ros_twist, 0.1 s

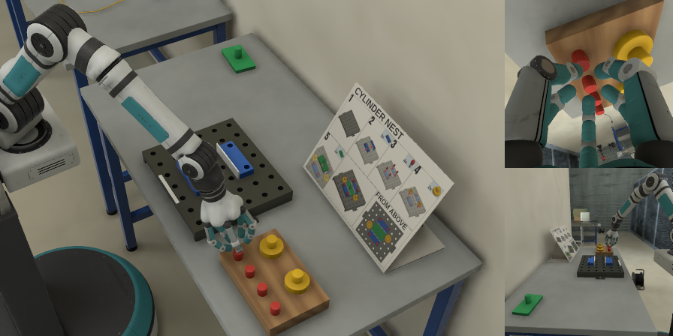R 379 -559 108, 18 -31 -93, 27 -90 35, 33, tips 0 -25 147, 23 -8 147, 14 19 146, -15 20 147, -23 -8 147. Base. Camera -126 -1420 1372, 38 59 -71, 84 -54 0

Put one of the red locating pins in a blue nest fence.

twist: {linear: {x: 0.006, y: -0.008, z: -0.059}, angular: {x: 0.00, y: 0.00, z: 0.00}}
gripper: {position: 0.033}
thumb: {thumb_x: 0.000, thumb_y: 0.000, thumb_z: 0.000}
index: {index_x: 0.000, index_y: 0.000, index_z: 0.000}
middle: {middle_x: 0.000, middle_y: 0.000, middle_z: 0.000}
ring: {ring_x: 0.000, ring_y: 0.000, ring_z: 0.000}
little: {little_x: 0.000, little_y: 0.000, little_z: 0.000}
cmd_vel: {linear: {x: 0.000, y: 0.000}, angular: {z: 0.00}}
